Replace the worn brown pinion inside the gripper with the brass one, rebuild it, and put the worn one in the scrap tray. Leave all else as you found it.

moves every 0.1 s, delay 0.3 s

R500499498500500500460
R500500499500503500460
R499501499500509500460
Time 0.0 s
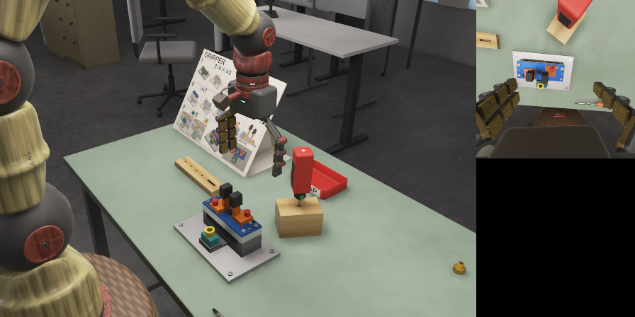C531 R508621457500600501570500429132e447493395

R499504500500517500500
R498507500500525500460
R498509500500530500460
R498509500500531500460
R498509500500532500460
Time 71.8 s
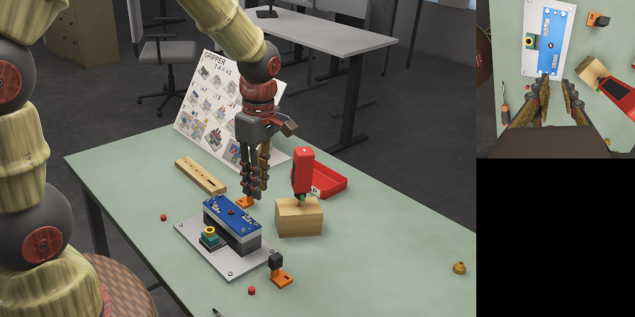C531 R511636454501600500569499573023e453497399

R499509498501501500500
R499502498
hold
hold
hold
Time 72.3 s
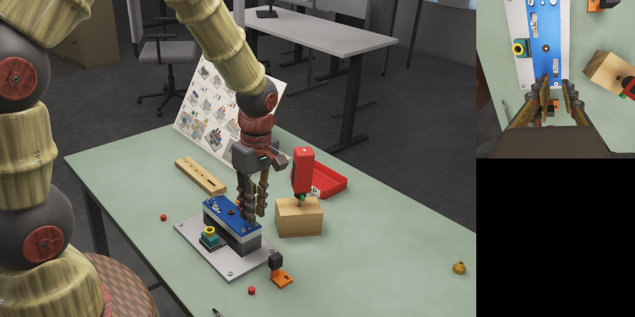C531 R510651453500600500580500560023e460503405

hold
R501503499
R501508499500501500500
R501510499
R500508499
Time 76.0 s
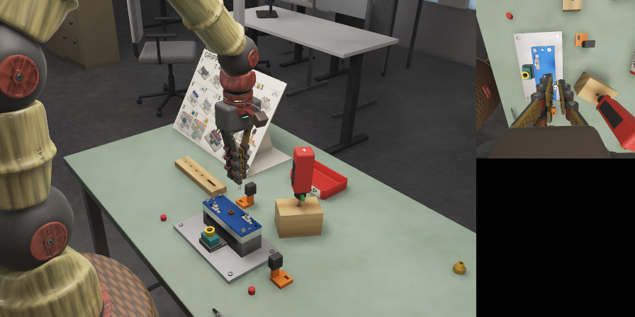C531 R500636473500600499580500560010e452500409

R475509547501501500500
R475508548
R474508548
R474509547
R474509547
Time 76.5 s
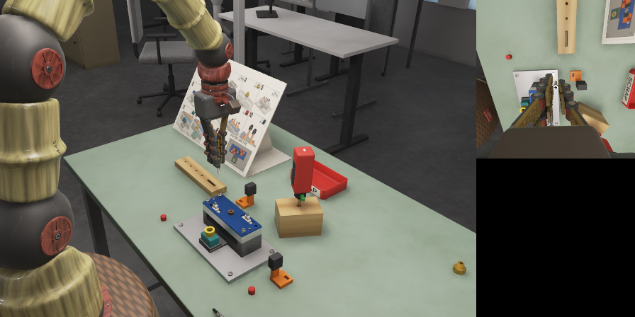C531 R486641499500600499581500559010e450507425

R475509547
R475509548
R475511547
R476514545
R479521540
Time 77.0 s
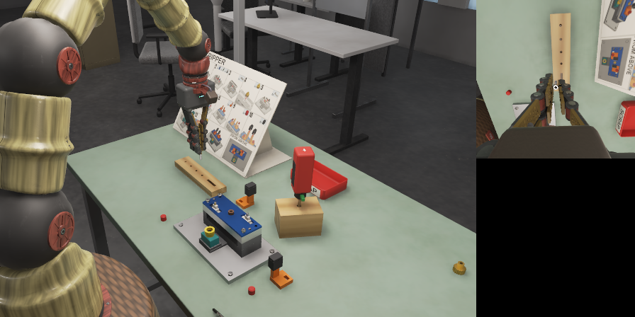C531 R472646525500600499581500559010e447517442

R483527532
R490526517
R497520505
R501510498
hold
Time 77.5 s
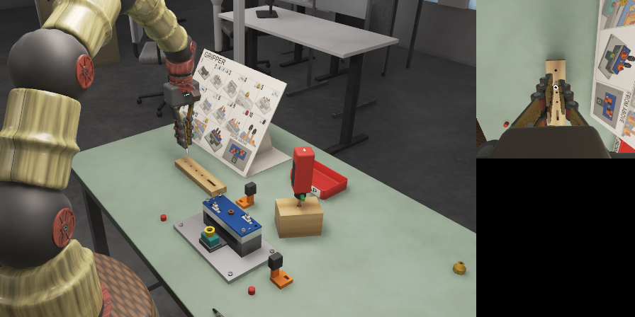C531 R461656547500600499581501559010e443533459

hold
hold
hold
R499501498
R498502498501501500500
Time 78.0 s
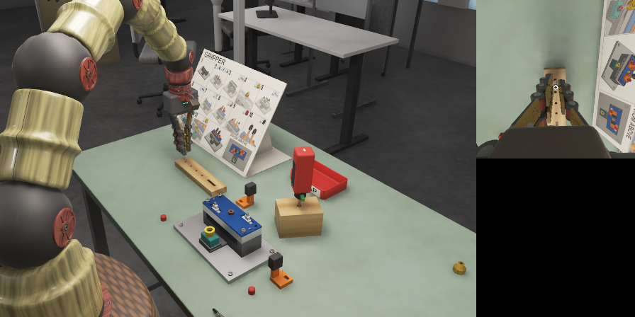C531 R460662549500600500581500559010e443536461

R498503497
R500501498
R500502499
R500503499
R500504498
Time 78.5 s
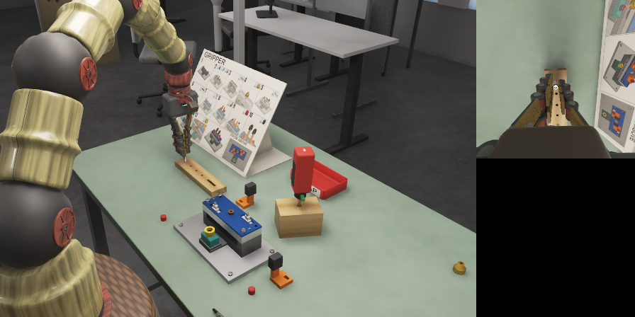C531 R459663549500600500581500558010e442536461

R500503498
R500503498
R500503499
hold
hold
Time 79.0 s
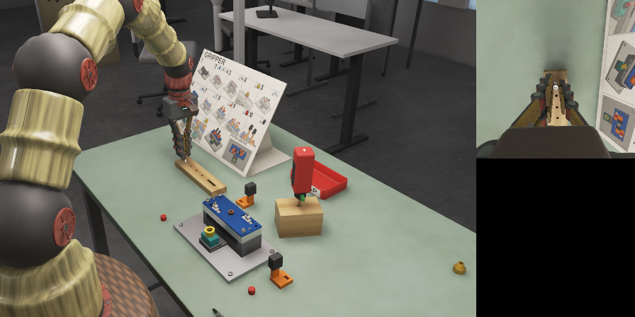C531 R459666549500600500581500558010e443538462

R500498498
hold
hold
hold
R500498499500500500510
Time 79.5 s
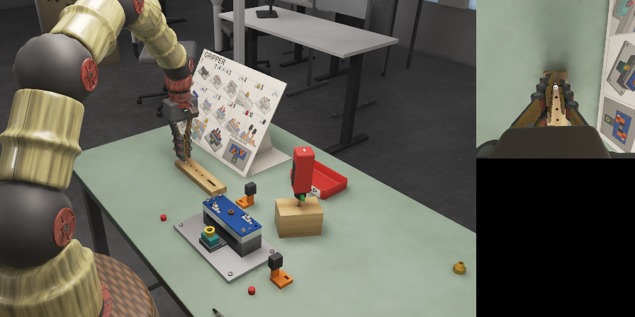C531 R459667549500600500581500558010e443538463

hold
hold
hold
hold
hold
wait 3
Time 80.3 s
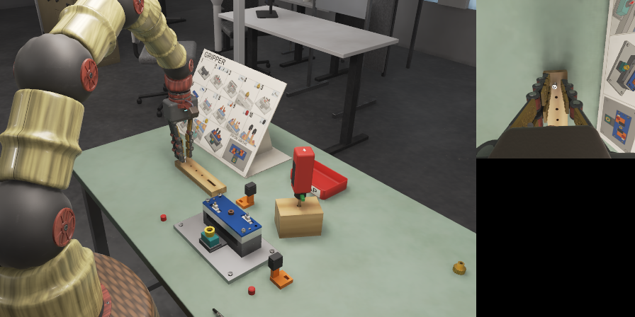C531 R459667549500600500581500558020e443539463

hold
hold
hold
hold
hold
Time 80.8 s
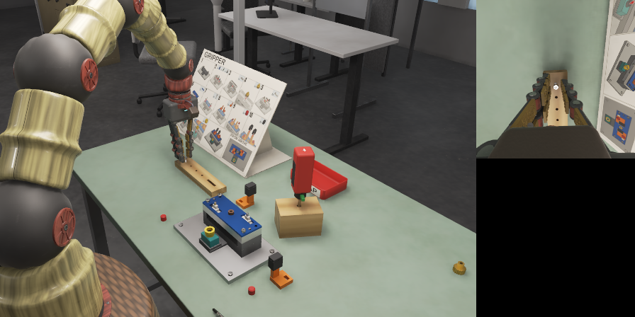C531 R459667549500600500581500558020e443539463

hold
R500488498500500500504
R501478496
R505469487
R511467473
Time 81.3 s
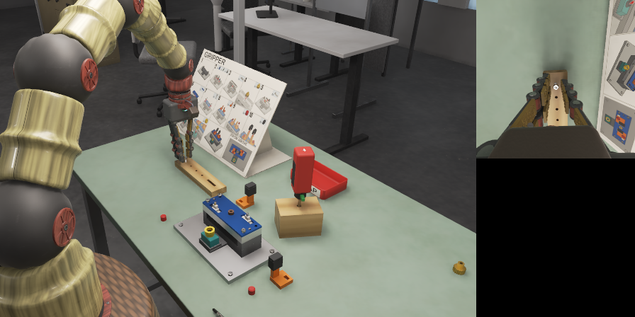C531 R459667549500600500581500558020e443539463

R517470461500499500500
R520477453
R521484450
R521486450
R521487449
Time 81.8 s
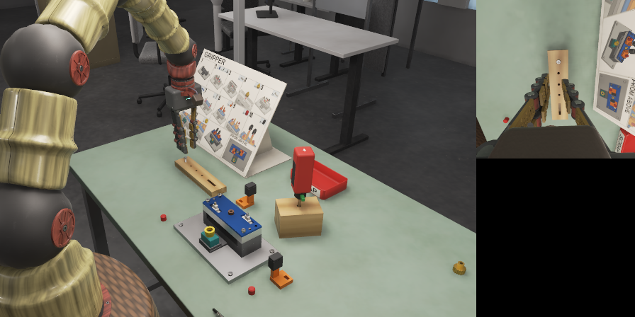C531 R465653537500600501581499559024e444526453

R522487449
R522487449
R522487448
R522489448499499500500
R522492449
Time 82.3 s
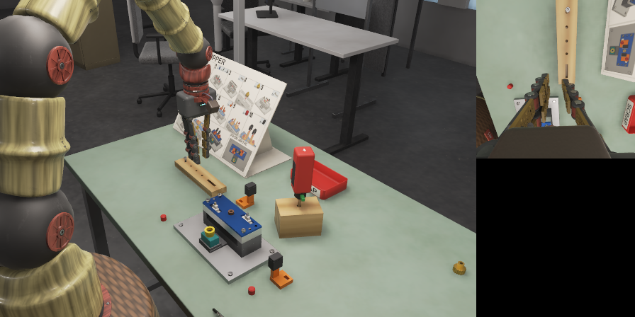C531 R477646508500600501581499559024e448510431

R520501454
R516509461
R510516476
R504518490
R500512497
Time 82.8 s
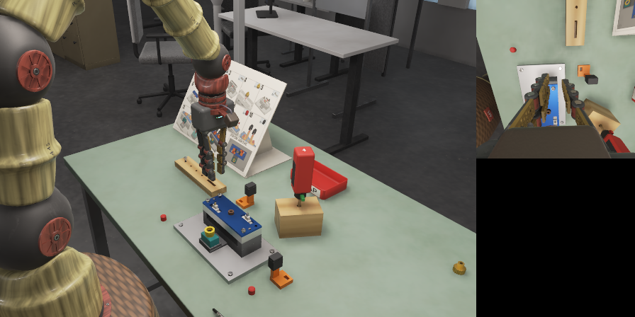C531 R487644486500600501580499560024e450504418

R500503499
hold
hold
hold
hold
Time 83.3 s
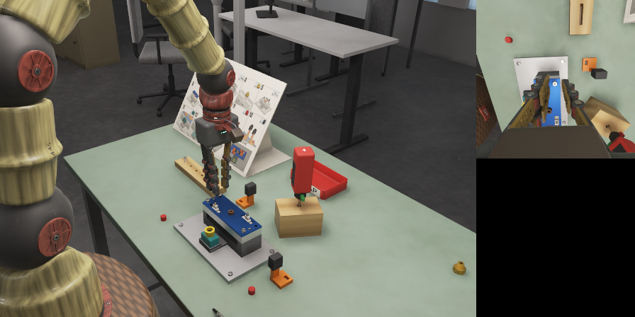C531 R489651482500600500580500560024e452506419

R499504499
R499509498
R499511498
R500508498
R499504498
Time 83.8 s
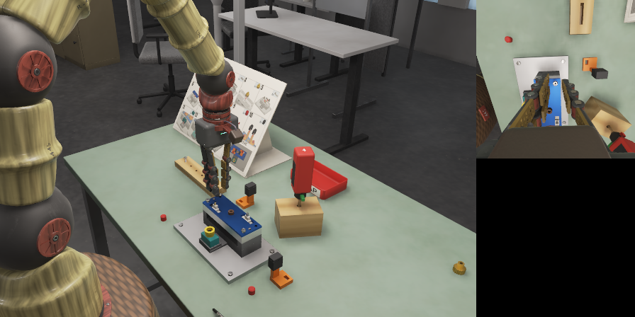C531 R488652482500600500580500559024e452506419

hold
R499500498500500500484
hold
hold
hold
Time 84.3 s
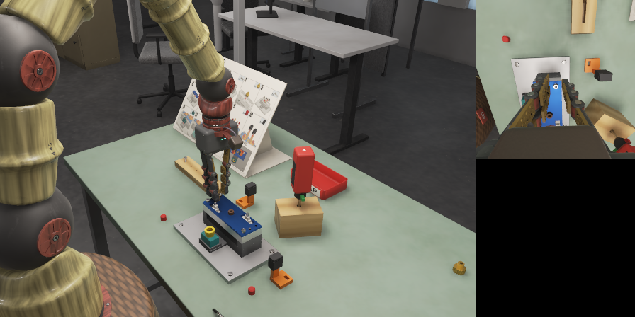C531 R488655482500600500580500559023e453508421

hold
hold
hold
hold
R500498498500500500497
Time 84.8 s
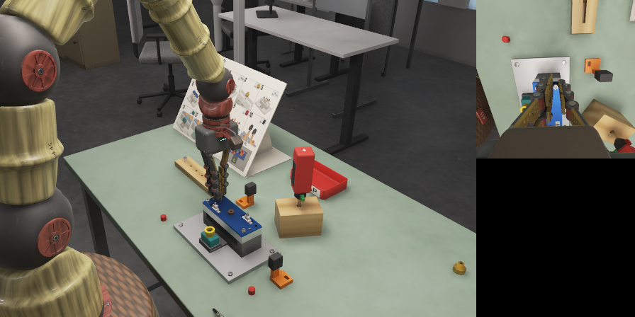C531 R488655482500600500580500559010e453508421

R500498498500500501497
R500498498500500501497
R500499498500500500497
R500499498500500500497
R499498498500500500497
R500498498500500500497
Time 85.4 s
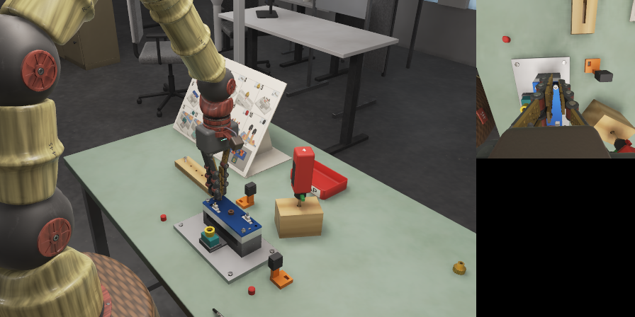C531 R488655482500600500580500560010e454508421

R500498498500500500497
R500498498500500500497
R499499498500500500497
R499495498500500500497
R500489498500500500497
R500484498500500500497
R500481499
R500478499
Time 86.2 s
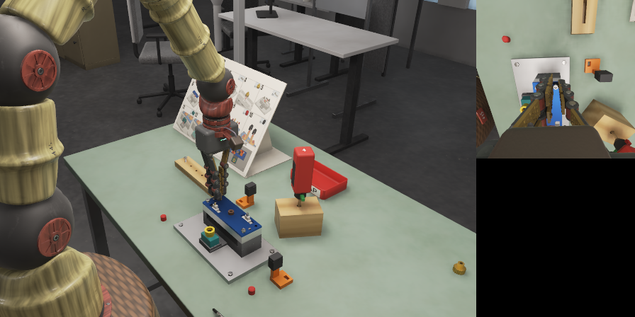C531 R488655482500600500580500560010e453508421

R500472500
R499470505
R495472513
R490482525
R484494538
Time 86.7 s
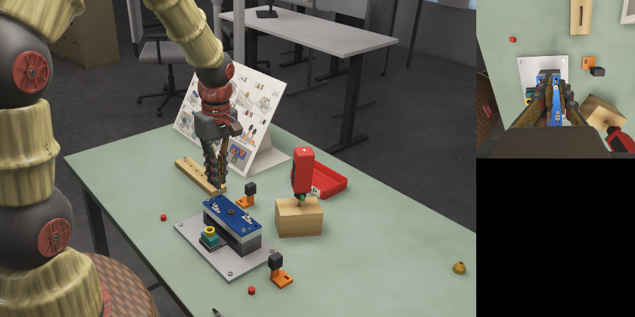C531 R488645482500600500580500560010e450503416

R481504545
R481509547
R481511546501501500500
R481511545
R481511545
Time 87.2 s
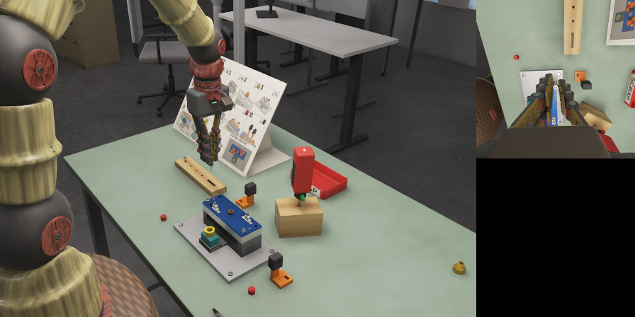C531 R482638497500600499580500560010e448505422

R481512545
R481514545
R482516545
R484520541
R486527534
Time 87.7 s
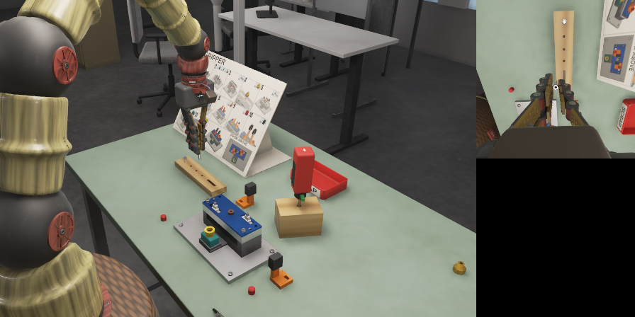C531 R472645522500600499581501559010e446516440

R490529522
R495524509
R500514501
hold
R501499497
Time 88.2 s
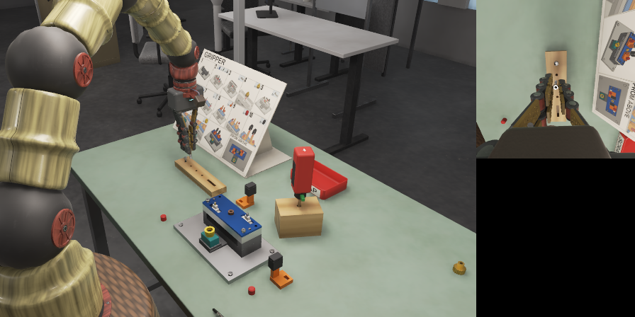C531 R464658542500600498581501559010e444531456

hold
hold
R500500499500501500500
R500502499
R500503499
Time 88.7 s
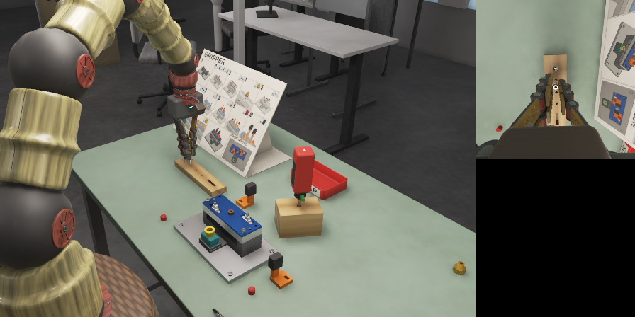C531 R464662542500600500581500559010e445533457

R500503498
R500502498
R500503498
R500503499
R500504498
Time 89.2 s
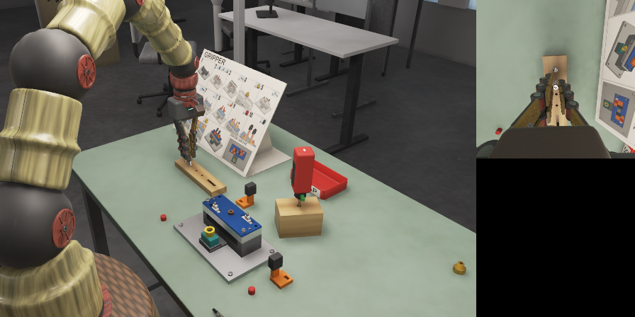C531 R464663542500600500581500558010e445534458

R500503498
R500503498
R500502499
R500500499
hold
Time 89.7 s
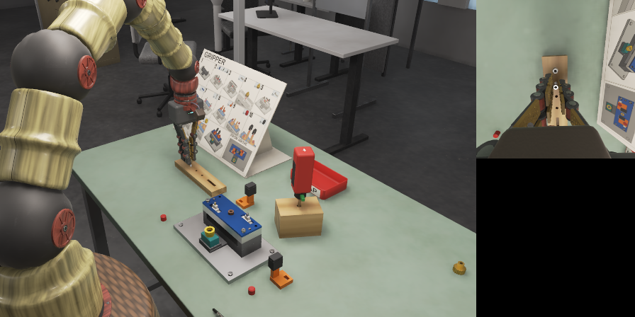C531 R464667542500600500581500558010e445535459

hold
R500498498500500500514
R500498498500500500509
hold
R500498499
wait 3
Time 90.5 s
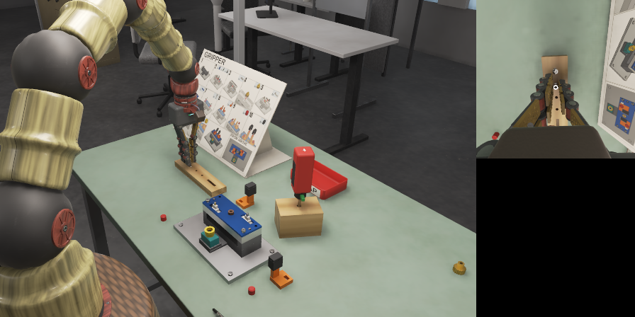C531 R464667542500600500581500558010e445536459

hold
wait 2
R500489498
R500479497501500500505
R503469488
R506468475
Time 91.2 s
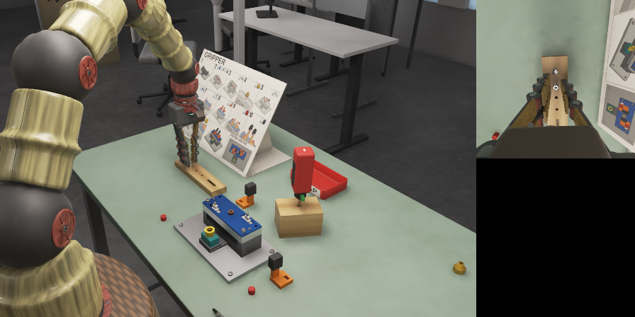C531 R464667542500600500581500558019e445536459

R509470463
R511476455
R513482450499499500500
R513485449
R513486449
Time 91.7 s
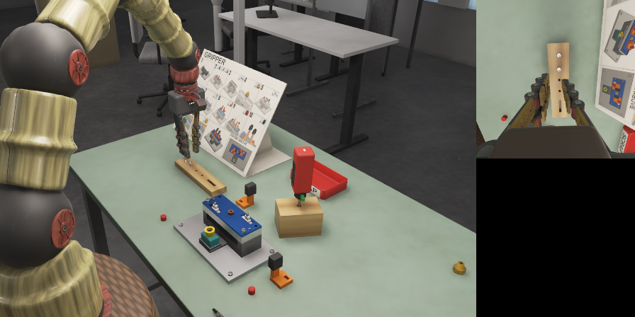C531 R466655534500600501581499558024e445524449

R513487448
R514487448
R513487448
R513489448
R513493449
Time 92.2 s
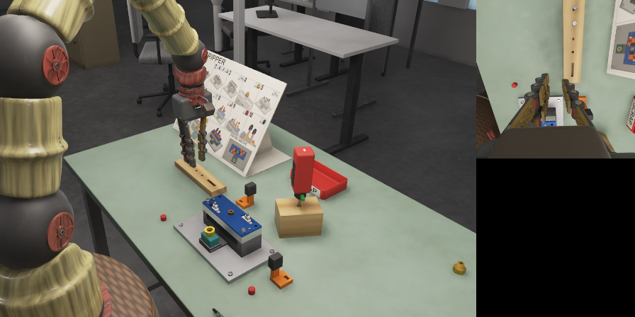C531 R474646505500600501581499559024e446508427

R512502454
R510511462
R506516477499499500500
R502517491
R500511498
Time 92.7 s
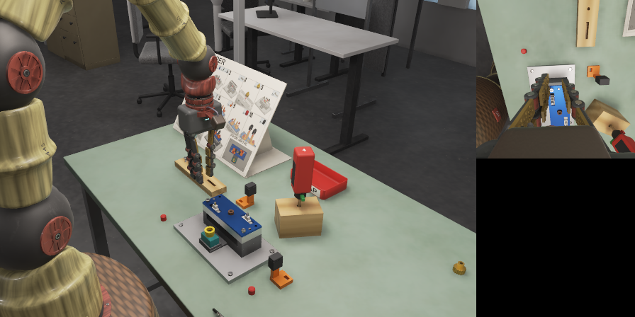C531 R480644482500600501581499559024e446502414

hold
hold
hold
hold
R500504499
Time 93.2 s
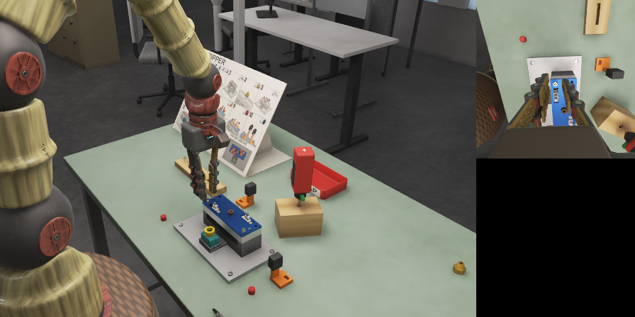C531 R481651477500600500580500560024e448504415

R499509499
R499510498
R500507498
R500503498
hold
